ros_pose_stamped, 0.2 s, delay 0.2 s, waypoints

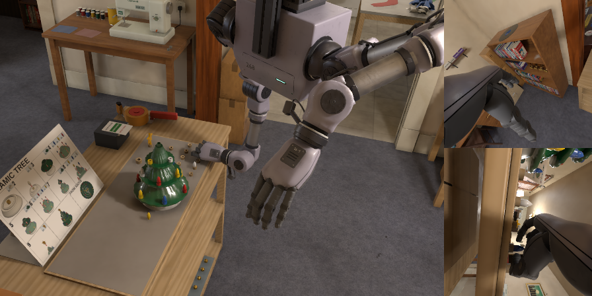R -12 -396 894, -30 -88 -36, 84 -42 33, 14, tips 15 26 108, 23 66 109, 5 44 68, -12 41 61, -27 38 54. L 488 386 1466, 0 0 -100, -100 0 0, 96, tips 15 12 123, 26 -105 124, 5 -106 125, -16 -106 122, -40 -102 103. Base. Camera 1029 775 2083, -57 -57 -60, -73 69 4
right_pose: {position: {x: -0.0119, y: -0.3961, z: 0.8939}, orientation: {x: 0.746, y: 0.351, z: -0.391, w: 0.408}}
right_gripper: {position: 0.0138}
right_thumb: {thumb_x: 0.0152, thumb_y: 0.0260, thumb_z: 0.1081}
right_index: {index_x: 0.0226, index_y: 0.0659, index_z: 0.1093}
right_middle: {middle_x: 0.0050, middle_y: 0.0436, middle_z: 0.0683}
right_ring: {ring_x: -0.0115, ring_y: 0.0411, ring_z: 0.0608}
right_little: {little_x: -0.0273, little_y: 0.0383, little_z: 0.0544}
left_pose: {position: {x: 0.4883, y: 0.3860, z: 1.4662}, orientation: {x: -0.707, y: 0.707, z: 0.000, w: 0.001}}
left_gripper: {position: 0.0960}
left_thumb: {thumb_x: 0.0150, thumb_y: 0.0120, thumb_z: 0.1231}
left_index: {index_x: 0.0259, index_y: -0.1054, index_z: 0.1244}
left_middle: {middle_x: 0.0050, middle_y: -0.1062, middle_z: 0.1253}
left_ring: {ring_x: -0.0161, ring_y: -0.1063, ring_z: 0.1217}
left_little: {little_x: -0.0397, little_y: -0.1020, little_z: 0.1032}
base: {forward: 0.0000, left: 0.0000, turn_left: 0.000}

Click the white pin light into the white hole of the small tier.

right_pose: {position: {x: -0.0119, y: -0.3961, z: 0.8979}, orientation: {x: 0.749, y: 0.354, z: -0.389, w: 0.403}}
right_gripper: {position: 0.0165}
right_thumb: {thumb_x: 0.0152, thumb_y: 0.0250, thumb_z: 0.1081}
right_index: {index_x: 0.0228, index_y: 0.0669, index_z: 0.1092}
right_middle: {middle_x: 0.0050, middle_y: 0.0437, middle_z: 0.0732}
right_ring: {ring_x: -0.0115, ring_y: 0.0400, ring_z: 0.0652}
right_little: {little_x: -0.0273, little_y: 0.0374, little_z: 0.0588}
base: {forward: 0.0002, left: -0.0004, turn_left: 0.001}
